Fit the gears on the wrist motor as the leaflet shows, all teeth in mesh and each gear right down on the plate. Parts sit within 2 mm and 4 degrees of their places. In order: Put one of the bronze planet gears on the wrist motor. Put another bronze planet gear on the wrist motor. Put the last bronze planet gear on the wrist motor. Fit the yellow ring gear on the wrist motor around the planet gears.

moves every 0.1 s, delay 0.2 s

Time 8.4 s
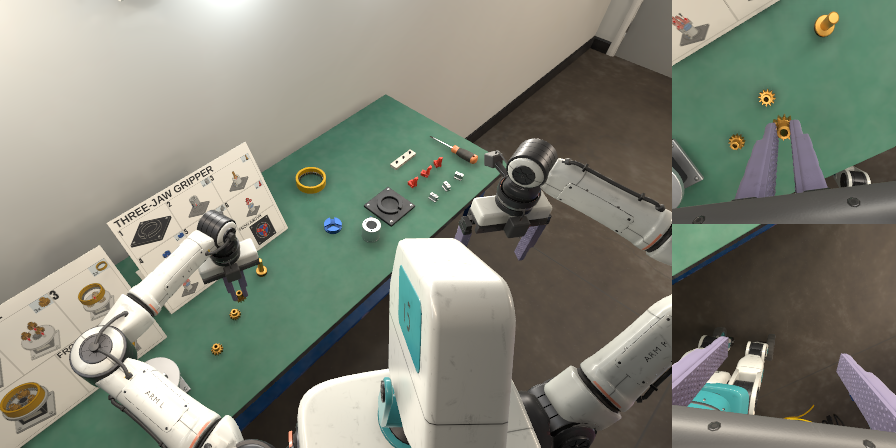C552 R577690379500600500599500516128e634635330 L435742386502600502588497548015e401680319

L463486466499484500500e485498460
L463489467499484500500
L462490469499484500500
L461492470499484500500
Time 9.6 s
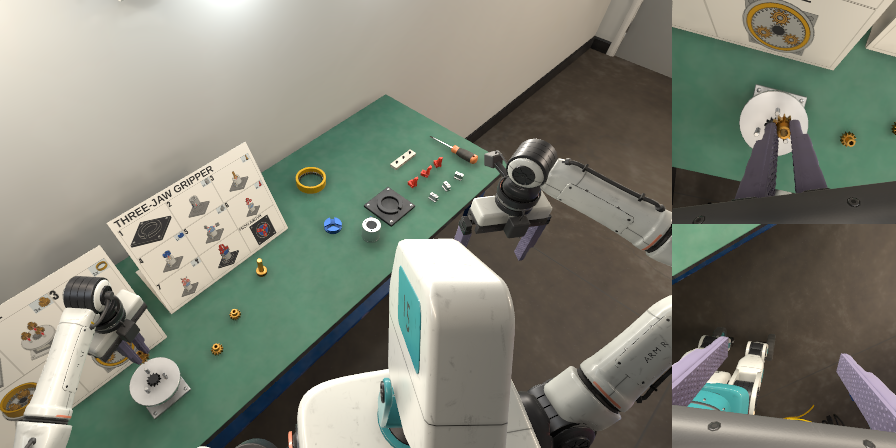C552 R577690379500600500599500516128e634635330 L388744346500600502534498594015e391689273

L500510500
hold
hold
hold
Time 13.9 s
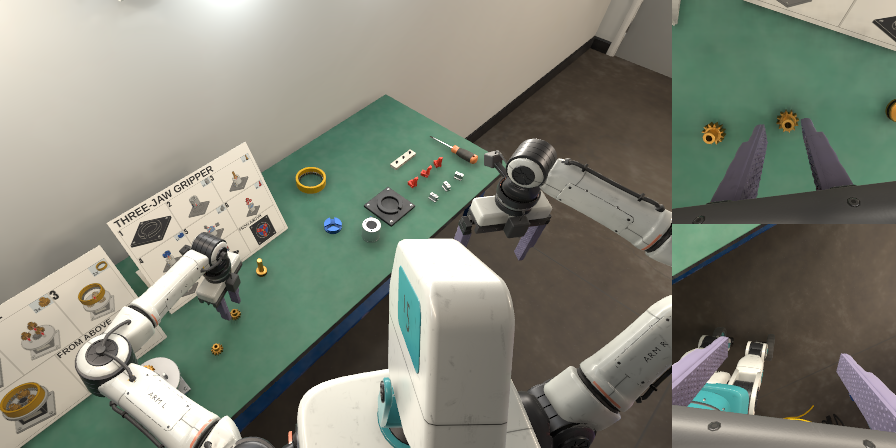C552 R577690379500600500599500516128e634635330 L430766389500600502534498594041e403687323

hold
L499500500
L500504501
L502510503
L503513503
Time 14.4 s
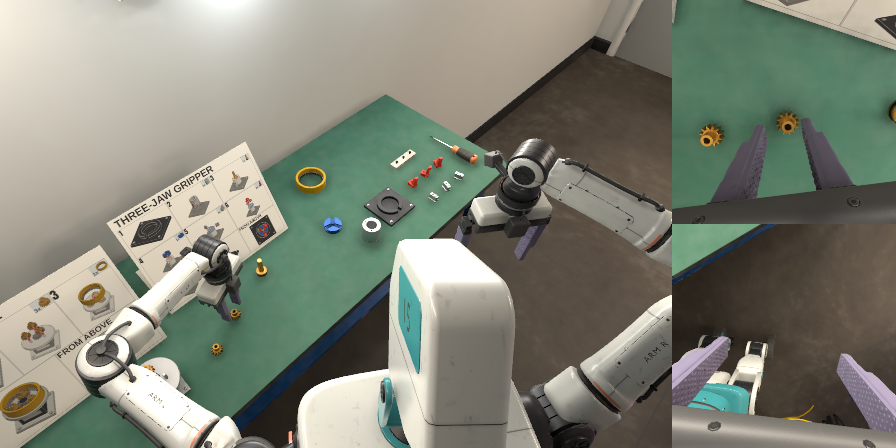C552 R577690379500600500599500516128e634635330 L430767390500600502534498594041e403688323

L502512502
L500509501
hold
hold
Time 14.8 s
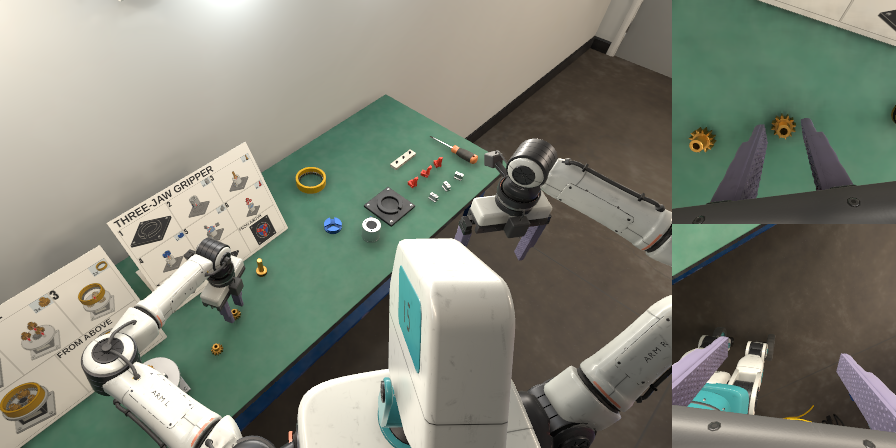C552 R577690379500600500599500516128e634635330 L431772390500600502534498594041e404690324

hold
L500500500500500500460
hold
hold
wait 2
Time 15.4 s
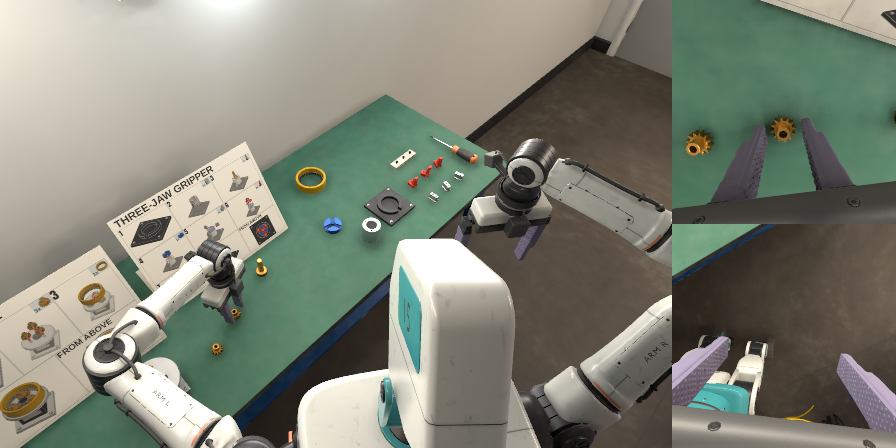C552 R577690379500600500599500516128e634635330 L431773391500600502534498594041e404690324

hold
hold
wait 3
L501487501e500492499
L500473500e499487498
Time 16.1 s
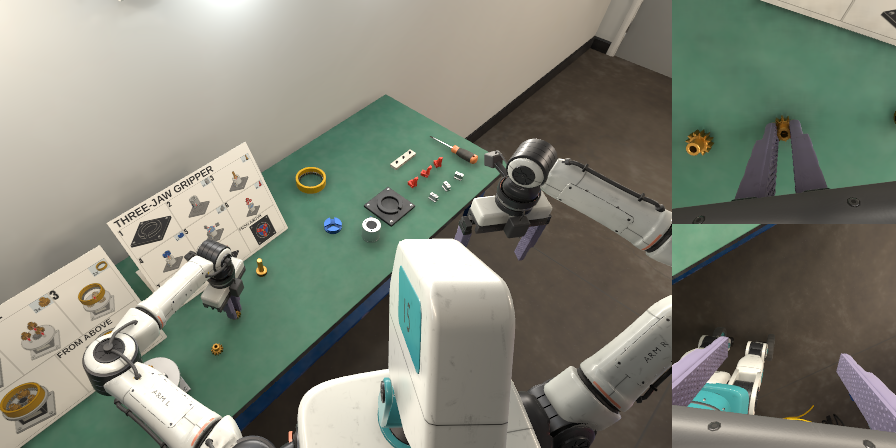C552 R577690379500600500599500516128e634635330 L431773391500600502534498594015e404690324

L497461495500501500500e496483492
L493457488500502500500
L487459479500503500500
L481464472499504500500
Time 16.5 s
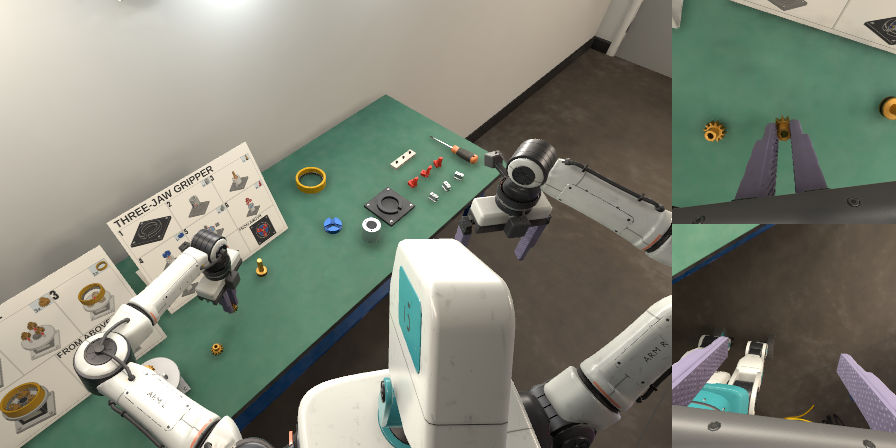C552 R577690379500600500599500516128e634636330 L430760389500600503535497594015e403685323

L477470467499504500500
L475476464499503500500
L473480461499503500500
L473482459499503500500
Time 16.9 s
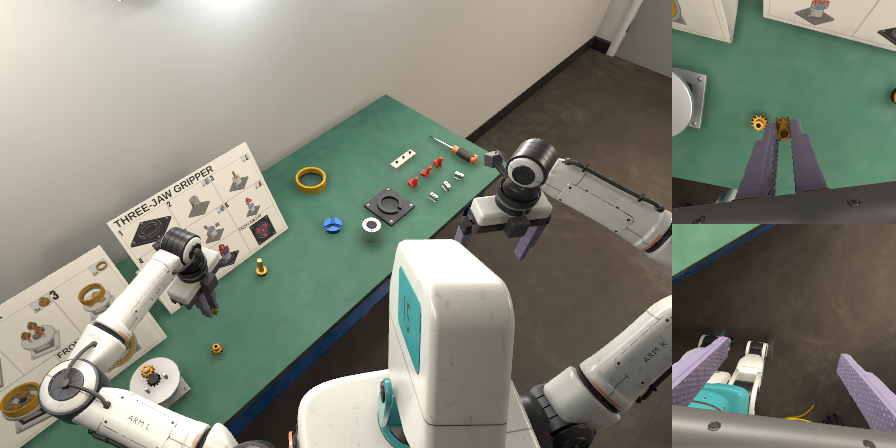C552 R577690379500600500599500516128e634636330 L419744375500600503540497591015e395681305

L474486458499503500500
L475489458499504500500
L473490458499504500500
L471493459499503500500
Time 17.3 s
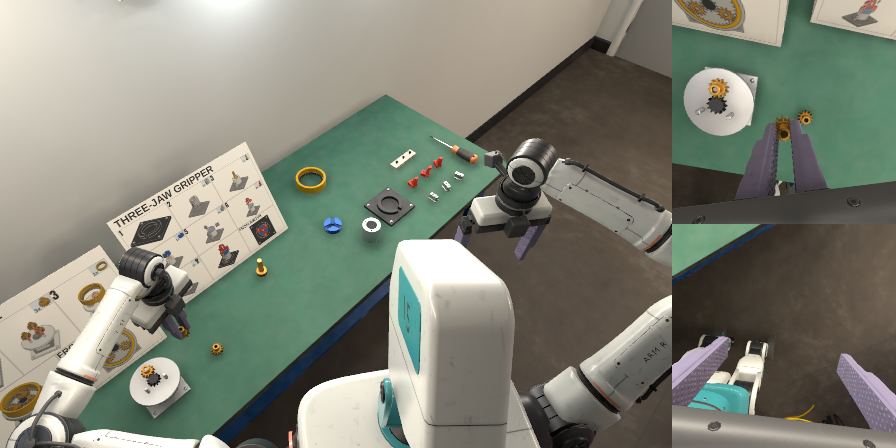C552 R577690379500600500599500516128e634636330 L408737357500600503545497589015e391685286

L471502459499503500500
L473512461499503500500
L481522470499503500500
L488528481500503501500
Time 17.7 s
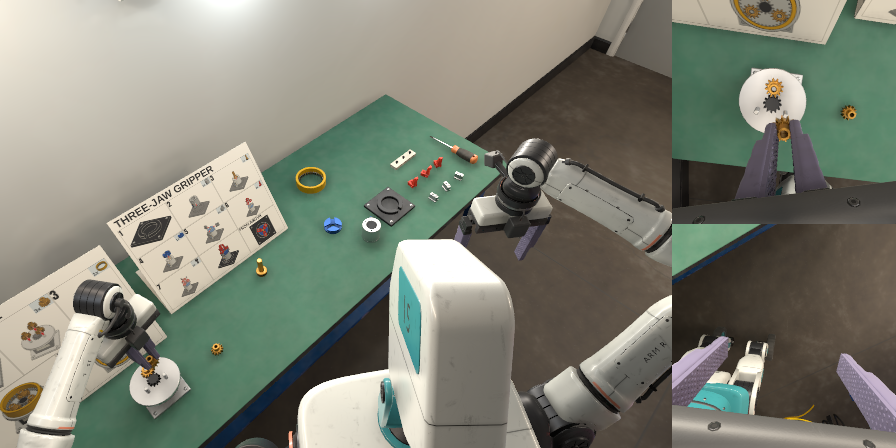C552 R577690379500600500599500516128e634636330 L395738339501600503549497587015e392691268

L494525491
L498518497
L499510500
hold
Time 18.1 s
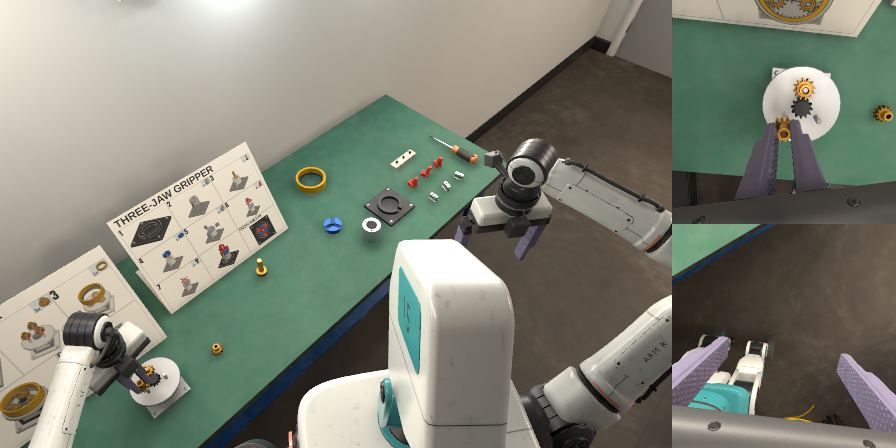C552 R577690379500600500599500516128e634636330 L391748334500600502552498586015e394693261

hold
hold
L499502502
L498505504
L498509503
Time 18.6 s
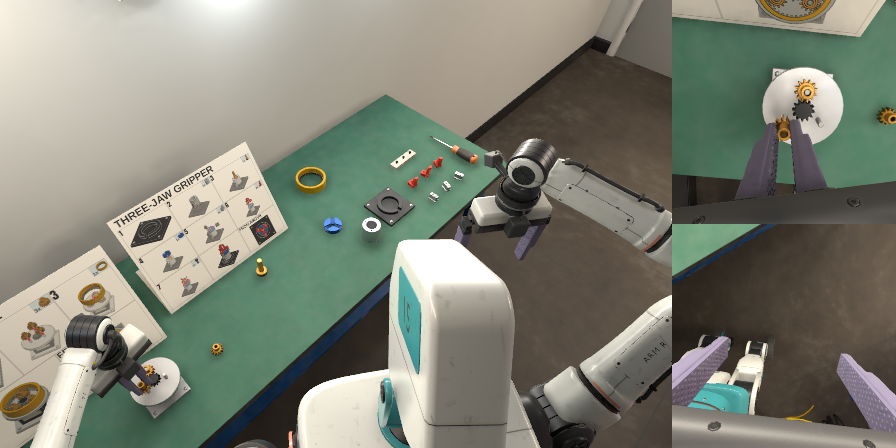C552 R577690379500600500599500516128e634636330 L391750334500600503552498586015e393693261

L499512501
L500513500
L500512501
L500509502500500500500
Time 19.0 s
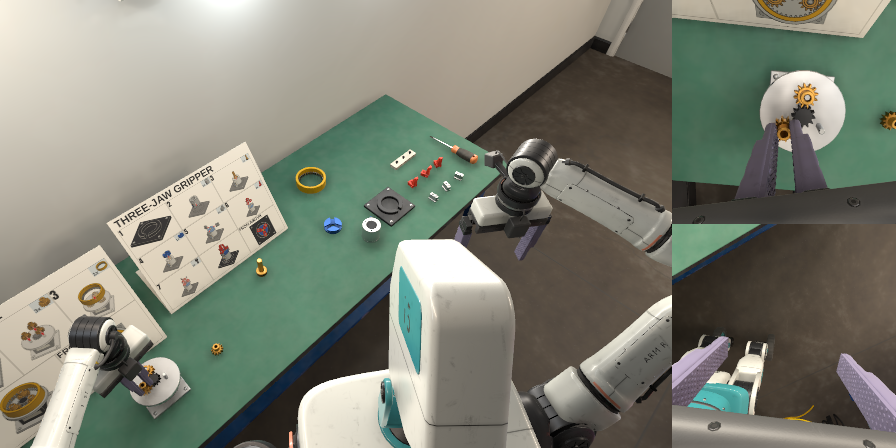C552 R577690378500600500599500516128e634636330 L391755335501600502552498586015e393693261

L500507502
L499504502
hold
hold
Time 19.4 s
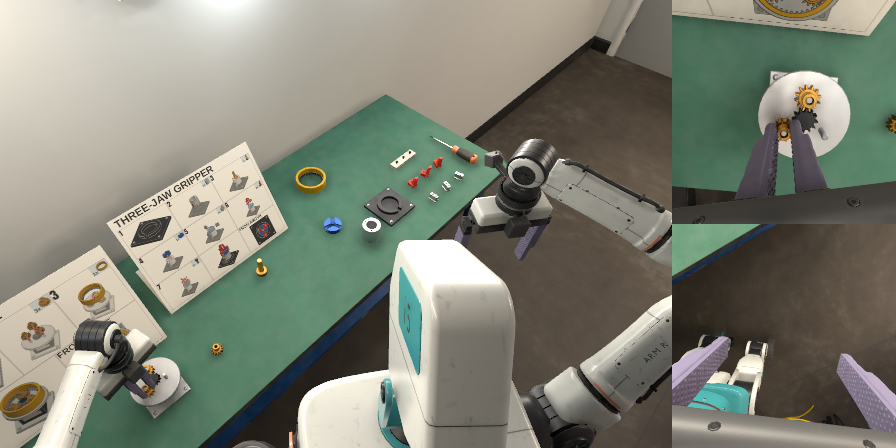C552 R577690378500600500599500516128e634636330 L391757335500600502552498586015e393693261

L499502502500500500526
hold
hold
hold
L501497499
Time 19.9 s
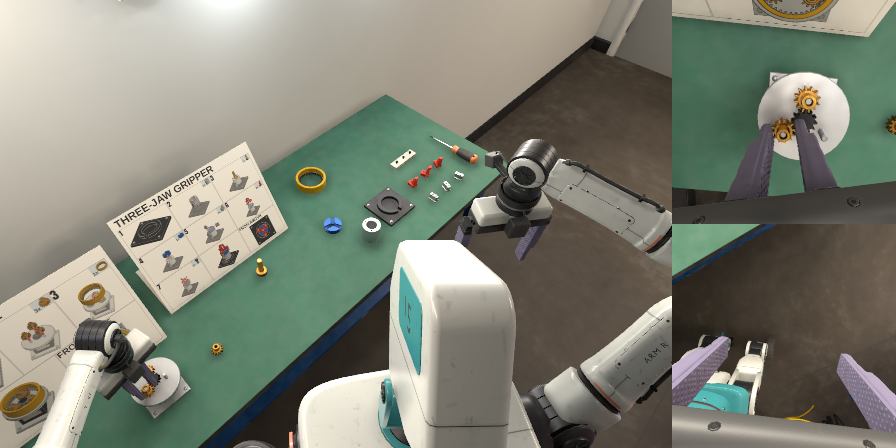C552 R577690379500600500599500516128e634636330 L391758335500600502552498586036e393693262

L500487500
L501475503
L507466508
L515463515
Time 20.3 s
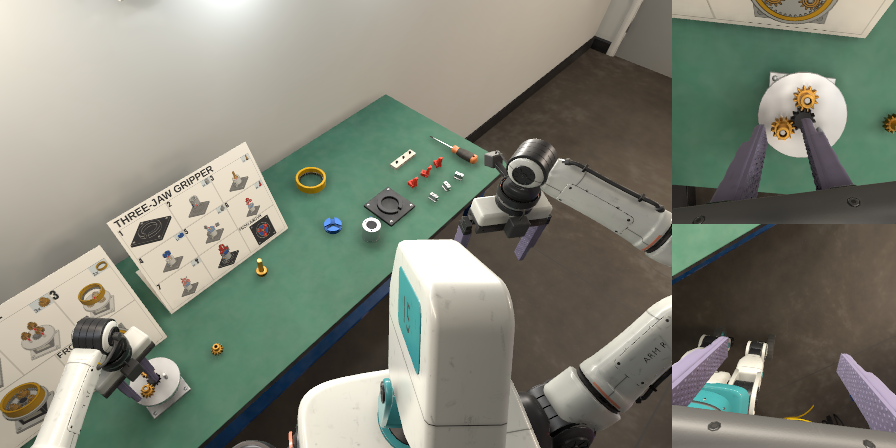C552 R577690379500600500599500516128e634636330 L391752336500600502552498586041e393693262

L524472525
L531484532
L535496534e497487538
L535504534e500485536
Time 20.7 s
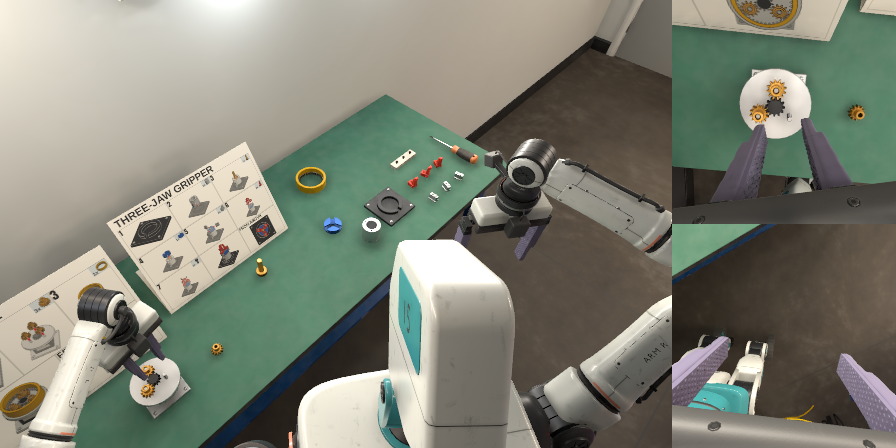C552 R577690379500600500599500516128e634636330 L399740344500600502552498586041e391690270

L534511534
L531517533
L526529528
L520537521
